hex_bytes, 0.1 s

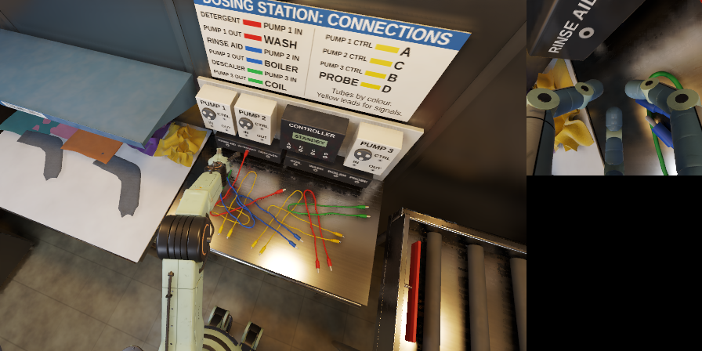R -211 943 602, -10 69 72, 3 72 -69, 26, tips 0 -21 147, 18 11 146, -18 11 146. Base. Camera 1909, -2 88 48, 100 2 0

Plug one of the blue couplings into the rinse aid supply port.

7FF82E80780674D7CBCDD800800800800800800800800800800800800
